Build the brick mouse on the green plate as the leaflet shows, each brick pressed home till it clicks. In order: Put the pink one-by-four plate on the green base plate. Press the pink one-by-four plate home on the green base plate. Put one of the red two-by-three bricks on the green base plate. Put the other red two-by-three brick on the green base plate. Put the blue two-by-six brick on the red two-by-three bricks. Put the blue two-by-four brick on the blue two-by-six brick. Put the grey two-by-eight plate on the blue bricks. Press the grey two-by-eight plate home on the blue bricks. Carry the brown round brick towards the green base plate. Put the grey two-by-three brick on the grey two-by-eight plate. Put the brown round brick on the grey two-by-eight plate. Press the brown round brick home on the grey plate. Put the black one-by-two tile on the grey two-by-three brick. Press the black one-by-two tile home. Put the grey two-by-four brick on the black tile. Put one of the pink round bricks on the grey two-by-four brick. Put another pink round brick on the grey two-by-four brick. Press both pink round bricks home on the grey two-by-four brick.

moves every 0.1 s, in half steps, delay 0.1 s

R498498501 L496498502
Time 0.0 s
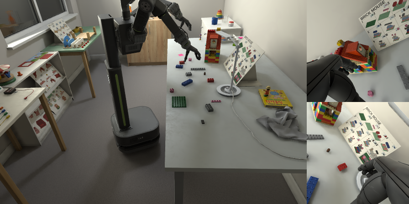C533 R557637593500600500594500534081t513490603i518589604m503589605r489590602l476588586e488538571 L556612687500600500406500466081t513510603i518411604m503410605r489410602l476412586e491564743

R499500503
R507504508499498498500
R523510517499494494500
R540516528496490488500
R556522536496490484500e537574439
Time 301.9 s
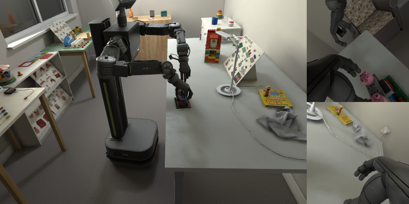C533 R531651493500600501598500478049t513509605i520570605m506570605r492534556l482533550e436594478 L536651544500600494494506600062t513498604i520423606m505423606r491466555l482468550e531598643

L524458603504460500500
L530464627504450503500i500496499
L532466635505446502500
L529470630506448503500
L527472617506452503500e484470593
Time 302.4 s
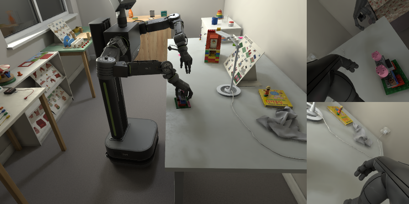C533 R531651494500600501598500478049t513509605i520570605m506570605r492534556l482533550e436595478 L542642568502600497462503592081t513511603i520411604m505411606r491466555l482468550e532587662

L523476597504460503500e483476573
L518482575504470503500e485482556
L509490545503482501500
L503494523
hold
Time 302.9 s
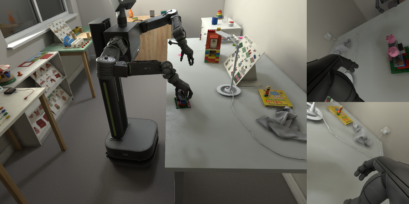C533 R531651494500600501598500478049t513509605i520570605m506570605r492534556l482533550e436595478 L546638585500600499440501580081t513511603i520411604m505411606r491466555l482468550e529582678

hold
hold
hold
hold
hold
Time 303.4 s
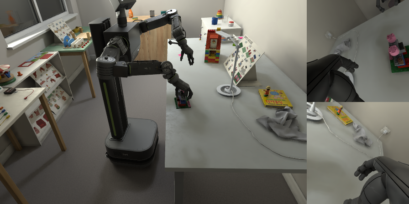C533 R531651494500600500598500478049t513509605i520570605m506570605r492534556l482533550e436595478 L546638585500600500440500580081t513511603i520411604m505411606r491466555l482468550e529582679

hold
hold
hold
hold
hold
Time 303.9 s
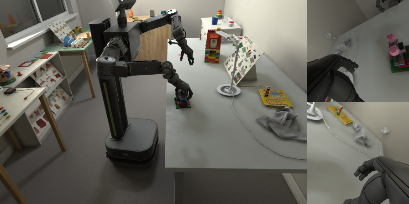C533 R531651494500600500598500478049t513509605i520570605m506570605r492534556l482533550e436595478 L546638585500600500440500580081t513511603i520411604m505411606r491466555l482468550e529582679

done
